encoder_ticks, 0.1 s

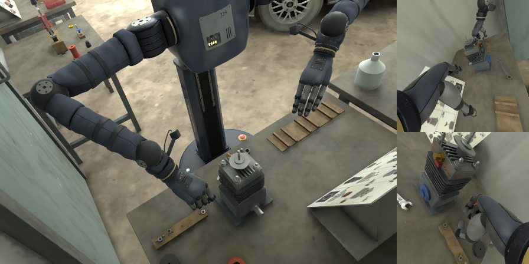R joints 98 82 -123 115 76 -28 6, 461 -335 115, 2 1 -100, 85 52 2, 12, tips 17 28 106, 17 66 108, 7 43 74, -10 40 66, -22 39 59. L joints 84 57 -87 126 83 -43 9, 440 75 248, 3 -19 -98, -47 87 -18, 96, tips 15 14 122, 21 -109 123, 4 -109 124, -13 -109 121, -28 -107 100. Torso joints 697. Base. Camera 896 -456 894, -63 25 -74, 52 84 -16
3161,2984,646,3357,2908,1724,2116,12,17,28,106,17,66,108,7,43,74,-10,40,66,-22,39,59,3007,2695,1059,3477,2990,1558,2155,96,15,14,122,21,-109,123,4,-109,124,-13,-109,121,-28,-107,100,697,0,0,2048

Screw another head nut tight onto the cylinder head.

3081,2968,640,3349,2721,1796,2299,12,17,28,106,17,66,108,7,44,73,-10,40,66,-21,40,59,3007,2695,1059,3478,2990,1558,2155,96,15,15,122,21,-108,123,4,-109,124,-13,-110,121,-28,-107,99,697,0,0,2048
